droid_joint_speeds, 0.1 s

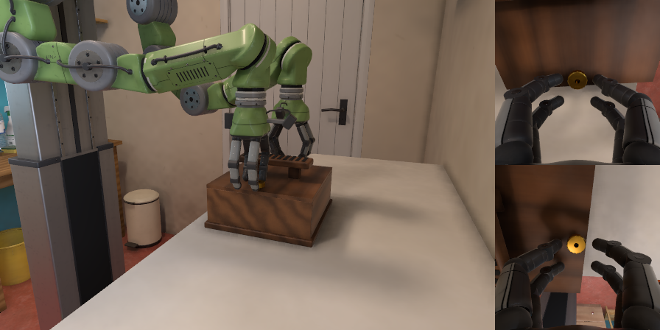R joints -12 -11 84 29 134 128 -129, 518 -108 120, 0 0 -100, 9 -100 0, 40, tips 19 -28 147, 18 28 146, -18 28 146, -18 -28 147. L joints -9 12 30 76 106 163 110, 538 126 117, 0 0 -100, -100 9 0, 40, tips 18 28 146, 18 -28 146, -18 -28 147, -18 28 147. Torso joints 837. Base. Camera 763 -740 333, -36 90 -26, 93 37 0

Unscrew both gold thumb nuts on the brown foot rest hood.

[-0.06, 0.13, -0.32, 0.30, -0.11, 0.18, 1.66, 0.68, 0.000, 0.000, 0.000, 0.000, 0.000, 0.000, 0.000, 0.000, 0.000, 0.000, 0.000, 0.000, -0.02, -0.01, 0.21, -0.29, 0.28, -0.30, -1.38, 0.69, 0.000, 0.000, 0.000, 0.000, 0.000, 0.000, 0.000, 0.000, 0.000, 0.000, 0.000, 0.000, 0.000, 0.000, 0.000, 0.00]
